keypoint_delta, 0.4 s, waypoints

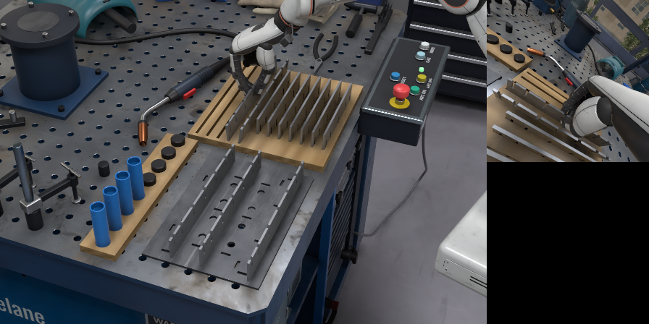R 25 1071 1596, 3 100 -2, -93 4 37, 0, tips 21 56 176, 33 76 178, 9 76 178, -14 57 85, -30 58 77. Base. Camera 1129, 0 63 77, 100 0 0

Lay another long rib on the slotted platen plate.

R508467496485501508485498508t503526489i497487495m499487494r500501495l500500497 B500500500
